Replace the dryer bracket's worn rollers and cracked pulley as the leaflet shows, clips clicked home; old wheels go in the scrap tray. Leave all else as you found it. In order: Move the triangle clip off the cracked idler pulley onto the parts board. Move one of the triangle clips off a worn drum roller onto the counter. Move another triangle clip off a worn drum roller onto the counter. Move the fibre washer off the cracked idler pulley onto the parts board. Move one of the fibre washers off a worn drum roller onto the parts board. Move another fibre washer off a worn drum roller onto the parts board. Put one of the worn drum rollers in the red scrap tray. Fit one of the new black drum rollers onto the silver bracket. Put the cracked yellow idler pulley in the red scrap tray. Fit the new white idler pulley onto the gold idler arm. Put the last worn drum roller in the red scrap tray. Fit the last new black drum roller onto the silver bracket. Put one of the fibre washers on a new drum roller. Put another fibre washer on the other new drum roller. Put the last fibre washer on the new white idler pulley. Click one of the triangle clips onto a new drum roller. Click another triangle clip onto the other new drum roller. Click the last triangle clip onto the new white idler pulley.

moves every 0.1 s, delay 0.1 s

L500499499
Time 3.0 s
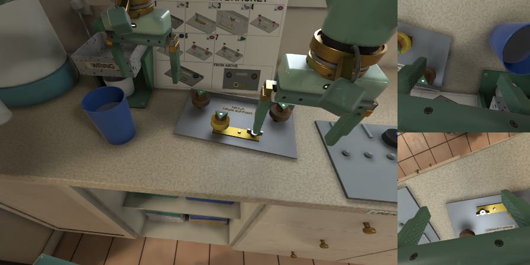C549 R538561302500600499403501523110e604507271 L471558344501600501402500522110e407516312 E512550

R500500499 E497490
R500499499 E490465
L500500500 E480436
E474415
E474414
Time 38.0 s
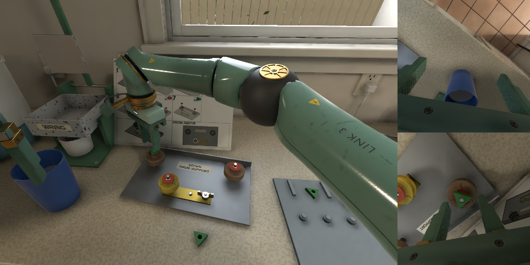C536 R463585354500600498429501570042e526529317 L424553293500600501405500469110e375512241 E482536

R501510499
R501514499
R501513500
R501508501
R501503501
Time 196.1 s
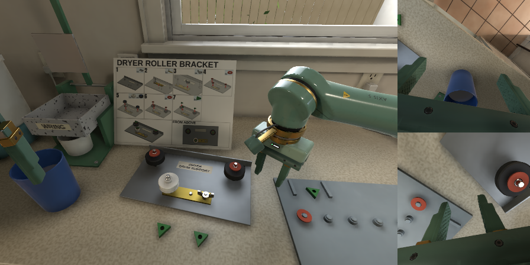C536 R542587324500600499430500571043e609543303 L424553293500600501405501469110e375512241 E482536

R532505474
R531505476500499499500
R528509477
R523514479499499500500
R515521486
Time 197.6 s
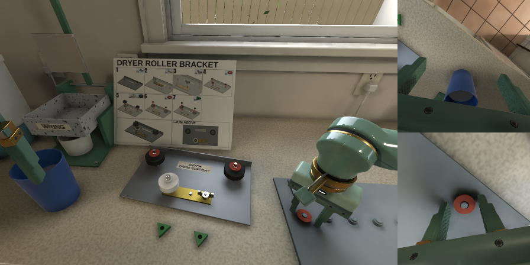C536 R560602309500600499428501570043e626543279 L424553293500600501405500469110e375512241 E482536

hold
R499500499500500500460
R499500499500500500460
R499500499500500500468
hold
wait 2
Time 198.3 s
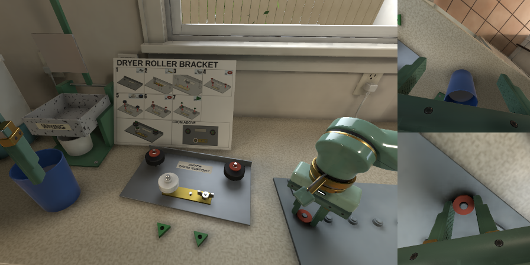C536 R559602309500600499428501570031e626543280 L424553293500600501405500469110e375512241 E482536

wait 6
R500495500
R500490500
R501482500
R501476501
R492472503
R479473505
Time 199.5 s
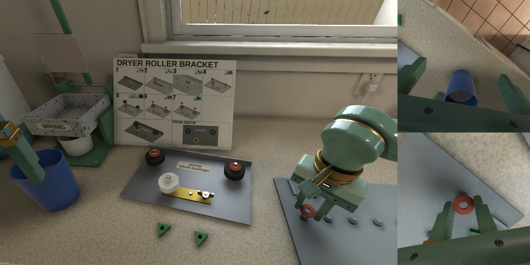C536 R560595309499600499428500570031e626542279 L424553293500600501405500469110e375512241 E482536

R467482507
R460490508
R458494509
R457494510
R457495510
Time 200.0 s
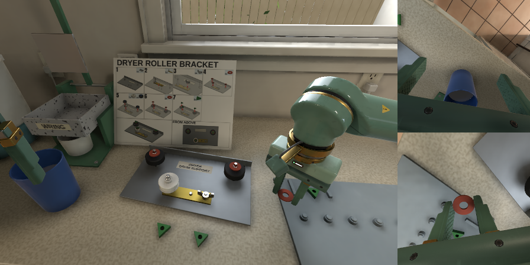C536 R543586313500600498429501570031e614544298 L424553293500600501405500469110e375512241 E482536

R458496510
R458496509
R458495509
R457496508
R457496508
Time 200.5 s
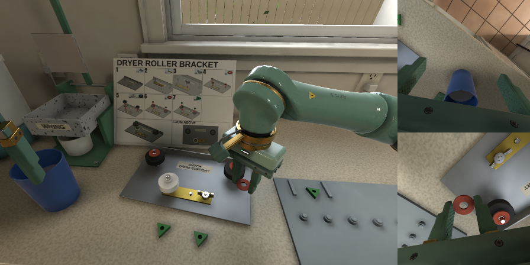C536 R521584318500600498429501570031e592544315 L424553293500600501405500469110e375512241 E482536

R458497509
R459497510
R458496510
R457495510
R457495510e458497504
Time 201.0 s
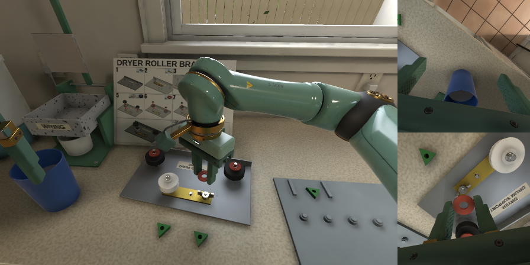C536 R499582323500600498429502570031e570542322 L424553293500600501405500469110e375512241 E482536

R460497509
R468504507
R478511506
R488514504
R496512501
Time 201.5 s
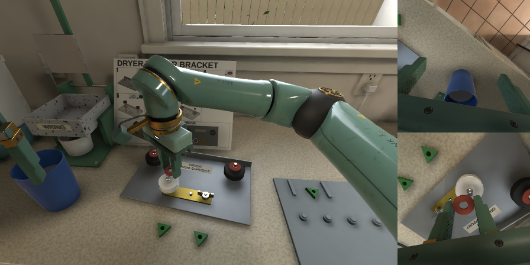C536 R480584328500600498429501570031e552542324 L424553293500600501405500469110e376512241 E482536

R499507500
hold
R499501501
R499501500
R500502500
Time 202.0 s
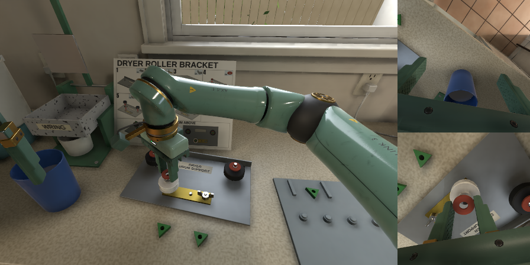C536 R479587328500600499428501570031e551544324 L424553293500600501405500469110e375512241 E482536

hold
R500501500
hold
hold
hold
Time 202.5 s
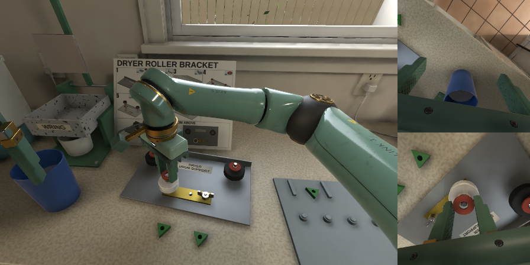C536 R478588328500600499428501570031e550544324 L424553293500600501405500469110e375512241 E482536

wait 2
R500501500
R500502499
R500504499
R500504499
R500504499
R500504499
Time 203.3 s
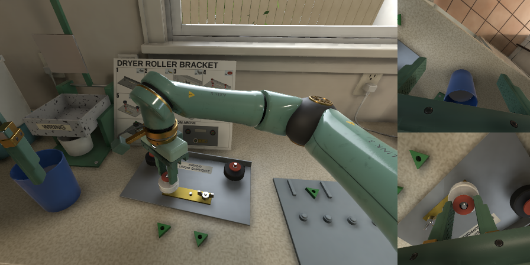C536 R478590328500600499429501570031e550545324 L424553293500600501405500469110e375512241 E482536

R500504499
R500503500
R500503499
hold
R500501499
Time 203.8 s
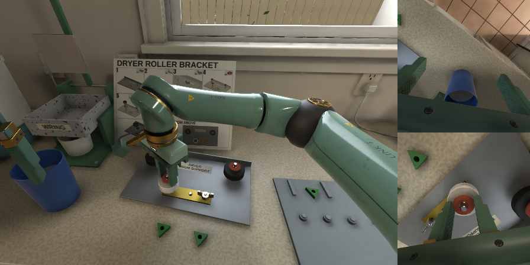C536 R478592328500600499429501570031e550546323 L424553293500600501405500469110e375512241 E482536

hold
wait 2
R500500499500500500514
R500500499500500500513
hold
hold
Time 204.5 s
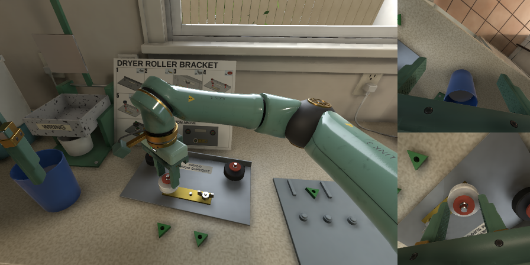C536 R478592328500600499428501570044e551546324 L424553293500600501405500469110e375512241 E482536

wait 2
R500497500
R499493500
R500486499
R500482496
R500485487e498496500
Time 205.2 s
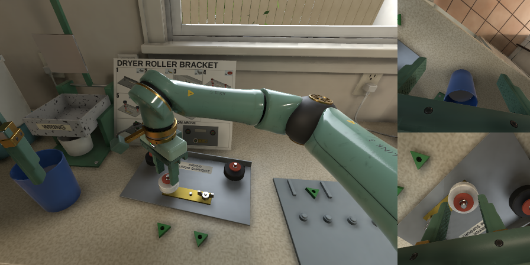C536 R478588328500600499428501570044e550545324 L424553293500600501405500469110e375512241 E482536

R499492477
R498499470
R497501467
R497503467
R498505469
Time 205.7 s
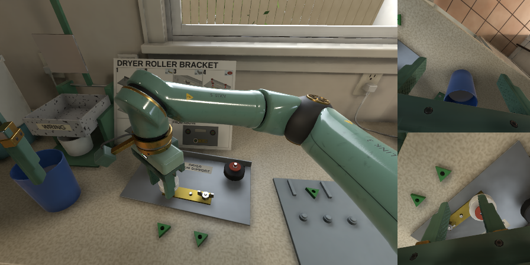C536 R477586315499600499428500570044e549544323 L424553293500600501405500469110e375512241 E482536

R498511474
R499517479
R499524486
R500527494e499522498
R501526498
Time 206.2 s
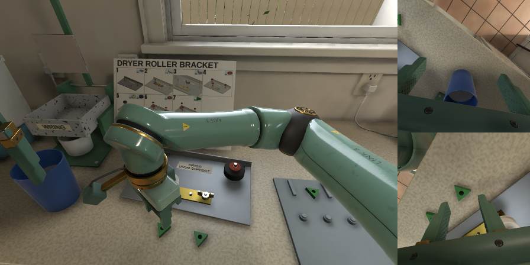C536 R476594304500600499428500570044e546550323 L424553293500600501405500469110e375512241 E482536

R501522499
R501515499
R500510499
R500506500
R500503500
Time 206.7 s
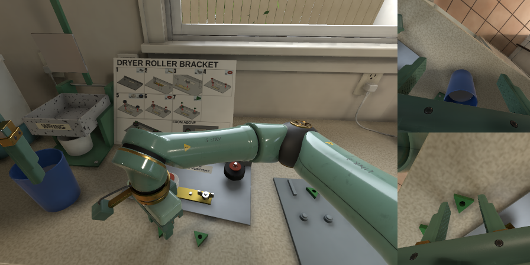C536 R476603304500600499429501570044e546557322 L424552293500600501405500469110e375512241 E482536

R500502500
R499503499
R499503499
R500502499
hold
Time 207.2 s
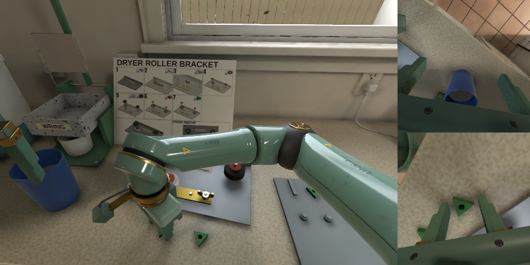C536 R476604304500600499428501570044e546558321 L424552293500600501405500469110e376512241 E482536

hold
hold
R500499500500500500460
R500500500500500500460
R500500500500500500470
hold
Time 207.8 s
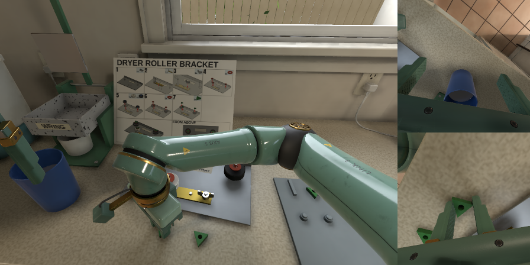C536 R476605304500600499429501570027e546558321 L424552293500600501405500469110e376512241 E482536

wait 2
R501496499
R501491499
R501483499
R500475499
R498468499
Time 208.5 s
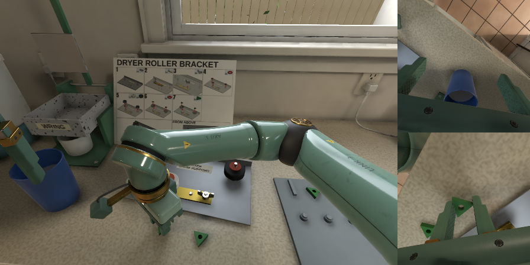C536 R476600304499600499429501570027e546556322 L424552293500600501405500469110e375512241 E482536

R496465501e492479501
R493467511
R490472522
R489481530
R489488534
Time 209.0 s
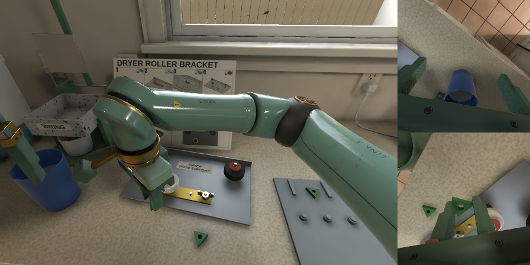C536 R472584310500600498428501570027e543545323 L424553293500600501405500469110e375512241 E482536

R490492537
R491494538
R491498539e491496498
R491501540
R492502539
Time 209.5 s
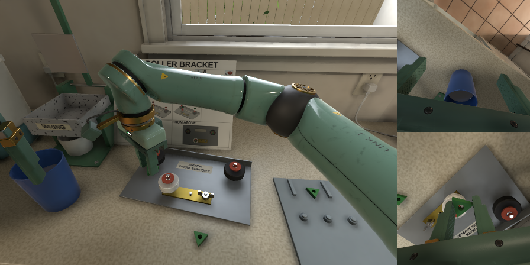C536 R467581330500600498429502570027e540539322 L424553293500600501405500469110e375512241 E482536

R493500539
R493499539
R492500539
R494507530
R496512520
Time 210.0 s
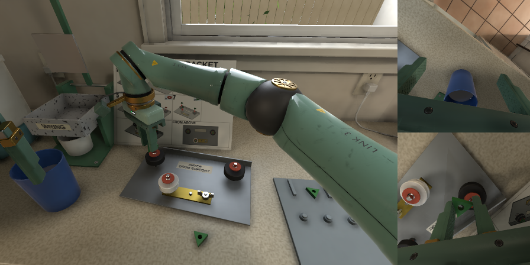C536 R464582350500600497429502570027e530536319 L424553293500600501405500469110e375512241 E482536

R499513510
R501511503
R501507500
R501503500
hold
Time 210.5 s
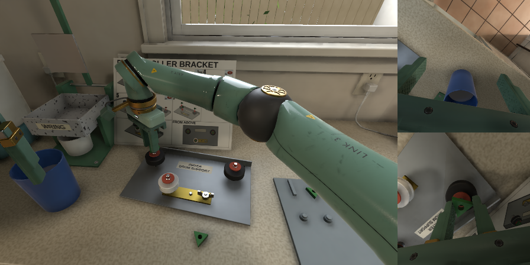C536 R463587354500600499428501570027e526538318 L424553293500600501405500469110e375512241 E482536

R502500500
R501501499
hold
hold
R500500499
R501500500
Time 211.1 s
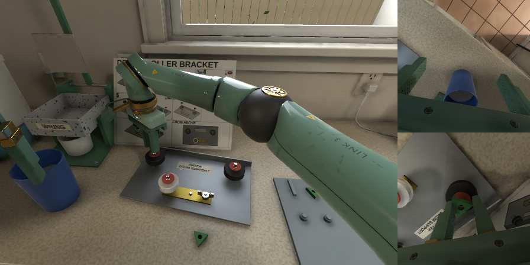C536 R463587354500600499428501570027e527539318 L424553293500600501405500469110e376512241 E482536

hold
hold
R500500500
hold
hold
hold
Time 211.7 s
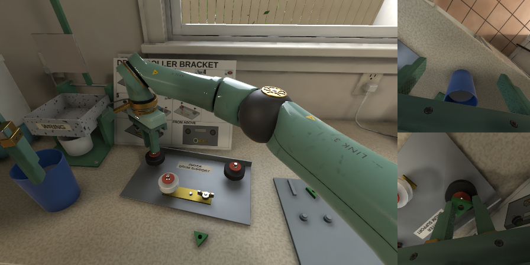C536 R464588354500600499428501570027e527539318 L424553293500600501405500469110e375512241 E482536

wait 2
R501500500
R501501500
R500502499
R500502499
R500502499
R501502500
hold
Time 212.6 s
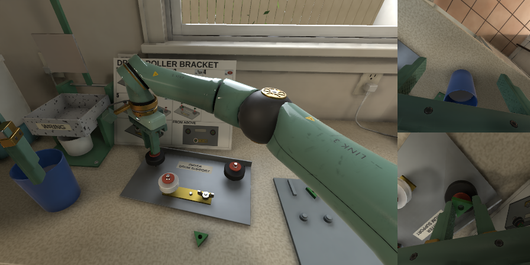C536 R464589354500600499428501570027e527539318 L424553293500600501405500469110e375512241 E482536

R501501500
hold
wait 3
R500500499
hold
R500501499
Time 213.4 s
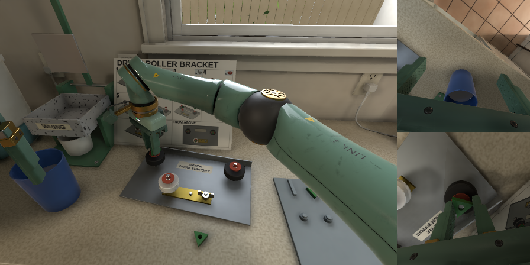C536 R464590354500600499429501570027e527540318 L424553293500600501405500469110e375512241 E482536

R500501499
R500502499
R500502499
R500503499
R500504499
hold
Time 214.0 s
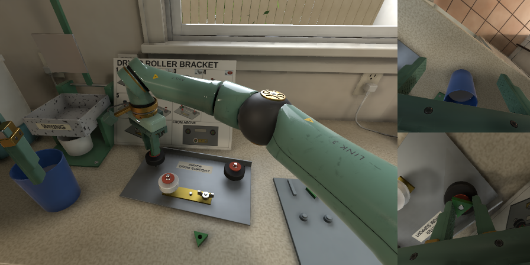C536 R463590354500600499428501570027e527540318 L424553293500600501405500469110e375512241 E482536

R501505499
R501506499
hold
R501506500
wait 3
R501506499
R501504499
R501502499
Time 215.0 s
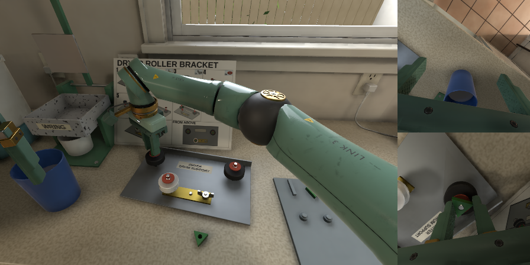C536 R464590354499600499428500570027e527540319 L424553293500600501405500469110e375512241 E482536

R501501499
R501499499
hold
R502498499
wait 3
R501497500
hold
hold
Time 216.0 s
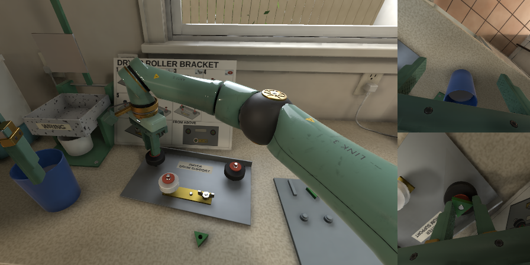C536 R464590354499600499429501570027e527540318 L424553293500600501405500469110e376512241 E482536

hold
hold
R501496500500500500517
hold
R501498499
hold
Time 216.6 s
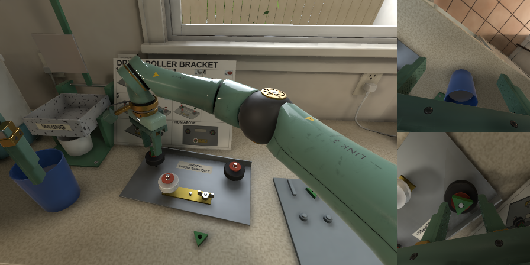C536 R464589354499600499429501570044e527540318 L424553293500600501405500469110e375512241 E482536

hold
hold
R501496499
R501492499
R503486496
R505483491e510495503
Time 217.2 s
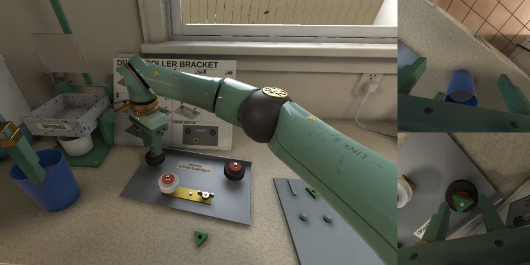C536 R464588354500600499429501570044e527539318 L424553293500600501405500469110e375512241 E482536

R512487481
R519494471
R522498466
R522498465
R522499466
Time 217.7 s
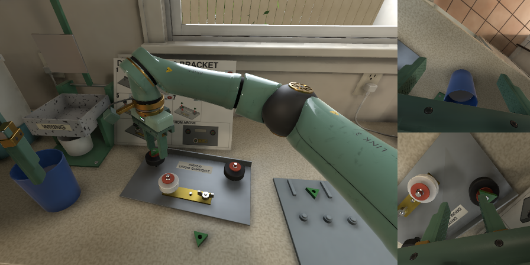C536 R471583343499600499428500570044e540539322 L424553293500600501405500469110e375512241 E482536

R524500466e527508504
R524501466
R522501467
R521501466
R521502466
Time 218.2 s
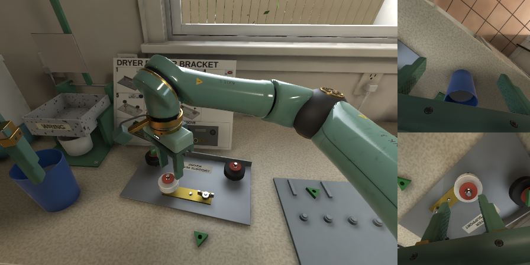C536 R482583326499600499429500570044e554542324 L424553293500600501405501469110e375512241 E482536

R521505466
R520510467e513514499
R519515467
R518518469
R516522472
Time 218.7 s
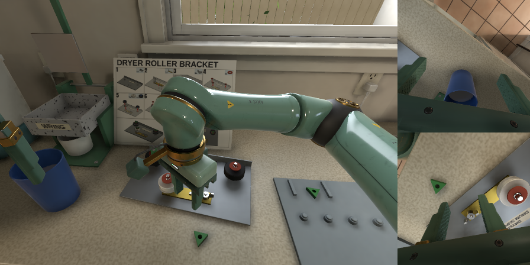C536 R492587309499600499428500570044e563547323 L424552293500600501405501469110e375512241 E482536

R512526477
R507528486
R503527493e503520495
R500520497
R499513498
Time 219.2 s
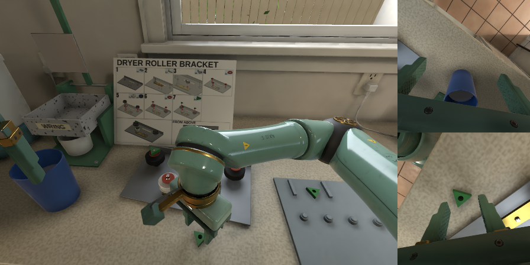C536 R497600299500600499429501570044e566557322 L424553293500600501405500469110e375512241 E482536

R500506499
R500502500
R500502500
R500504500
R500503500
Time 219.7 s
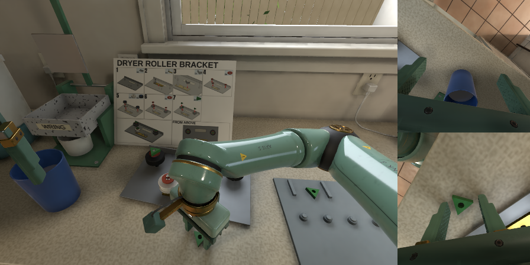C536 R497604299500600498429501570044e566560321 L424553293500600501405500469110e375512241 E482536

hold
R501500499
hold
hold
R500500500
